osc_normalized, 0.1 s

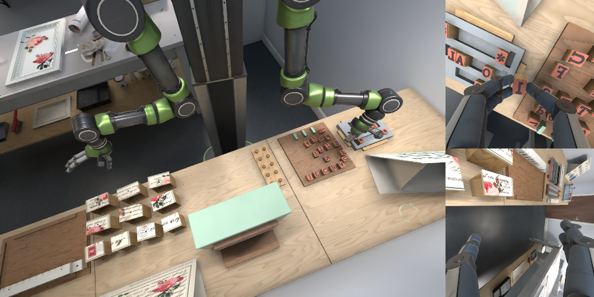R 218 -595 1083, 26 -72 -65, 22 -61 76, 126, tips 0 -75 146, 12 74 147, -12 74 147. L 218 575 931, -9 16 -98, 48 -85 -19, 17, tips 0 17 145, 12 -17 147, -12 -17 147. Base. Camera 611 -22 1799, -46 -2 -89, 15 98 -10

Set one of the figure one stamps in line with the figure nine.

[0.000, 0.000, 0.000, 0.000, 0.000, 0.000, -1.00, 0.000, 0.000, 0.000, 0.000, 0.000, 0.000, 0.000, 0.000, 0.000, -0.100, 0.119, -0.004, 0.024, 0.015, -0.078, 0.95, 0.000, 0.000, 0.000, 0.000, 0.000, 0.000, 0.000, 0.000, 0.000, 0.000, 0.000, 0.000]
